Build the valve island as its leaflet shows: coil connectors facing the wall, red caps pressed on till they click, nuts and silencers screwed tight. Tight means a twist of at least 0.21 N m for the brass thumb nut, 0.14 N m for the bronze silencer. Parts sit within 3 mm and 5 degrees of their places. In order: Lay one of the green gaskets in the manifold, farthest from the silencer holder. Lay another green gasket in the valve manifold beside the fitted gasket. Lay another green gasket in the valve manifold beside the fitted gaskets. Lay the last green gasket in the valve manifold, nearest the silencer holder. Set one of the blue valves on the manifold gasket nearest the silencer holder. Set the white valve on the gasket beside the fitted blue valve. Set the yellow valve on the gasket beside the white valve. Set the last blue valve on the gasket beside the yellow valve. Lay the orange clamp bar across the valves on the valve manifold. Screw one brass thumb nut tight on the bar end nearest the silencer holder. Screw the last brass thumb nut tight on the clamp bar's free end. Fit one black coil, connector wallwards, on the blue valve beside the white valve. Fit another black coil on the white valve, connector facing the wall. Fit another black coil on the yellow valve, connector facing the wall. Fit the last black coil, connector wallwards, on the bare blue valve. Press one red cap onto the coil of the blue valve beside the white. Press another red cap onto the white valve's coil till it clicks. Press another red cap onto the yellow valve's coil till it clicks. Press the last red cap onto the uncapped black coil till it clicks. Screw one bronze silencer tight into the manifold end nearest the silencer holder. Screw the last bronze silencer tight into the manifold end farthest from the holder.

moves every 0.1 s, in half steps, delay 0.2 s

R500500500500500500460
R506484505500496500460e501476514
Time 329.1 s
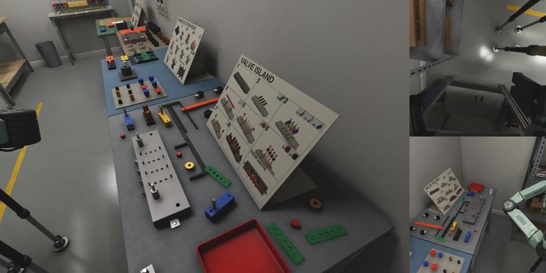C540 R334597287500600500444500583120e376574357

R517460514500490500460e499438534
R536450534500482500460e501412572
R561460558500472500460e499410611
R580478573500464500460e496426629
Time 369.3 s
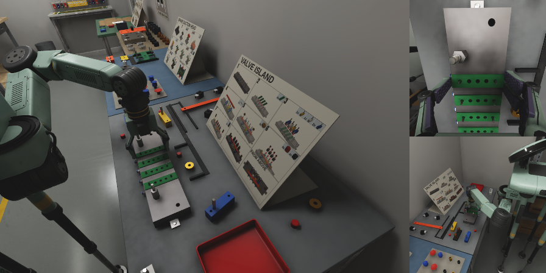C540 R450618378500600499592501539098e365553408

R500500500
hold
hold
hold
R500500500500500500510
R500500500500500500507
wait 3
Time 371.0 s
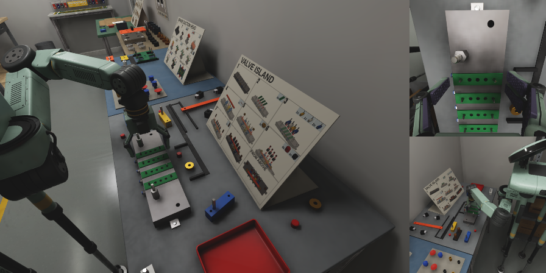C540 R449615378500600499592500539105e363551406

R452448570500498500460
R441462589500498500460e432530472
R438480595502498501460e439538476
R437494596502498501461
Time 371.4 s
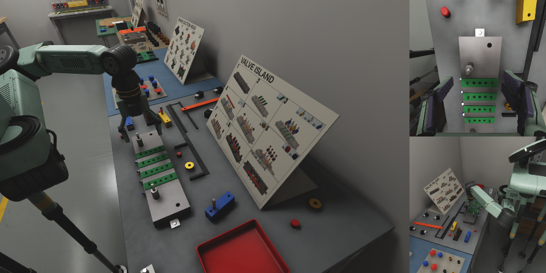C540 R442603389501600499592500540085e351554401

R434500599
R434502599502498501500e455496460
R436502598e464488463
R441500589502498501500
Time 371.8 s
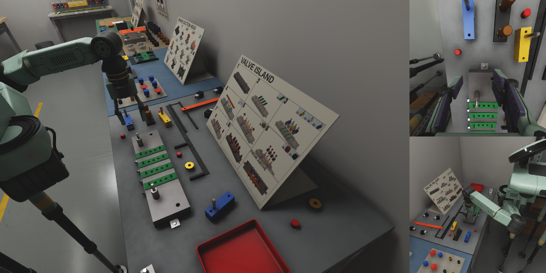C540 R428602409501600499591500541050e340559394

R448504577502498501500
R461514559
R477522536
R490516518
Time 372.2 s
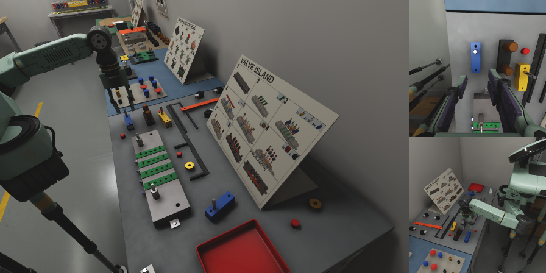C540 R416602427500600499591500542042e336561391

hold
R499500502
hold
R500504500
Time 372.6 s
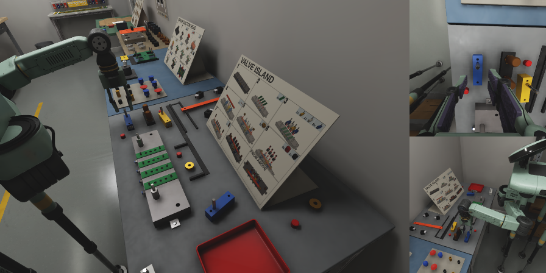C540 R414605430500600500591500542042e335562391

R500522500
R500540500500498500500
R500554500
R500556500
